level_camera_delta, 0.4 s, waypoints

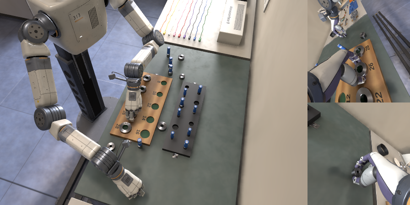R -82 989 267, 0 100 0, 84 0 -54, 28, tips 15 23 124, 24 64 126, 7 66 125, -10 40 66, -21 39 60. L -112 974 622, 0 100 0, 6 0 100, 46, tips 16 -16 124, 24 -77 125, 6 -76 125, -10 -43 56, -22 -42 51. Camera 1009, 0 82 58, 100 0 0

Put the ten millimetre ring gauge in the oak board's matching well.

R500490500500500500482t501517497i499495498m499493498r500500495l501500495 L500502500500500500505t500503500i500497500m500497500r500500500l501501501
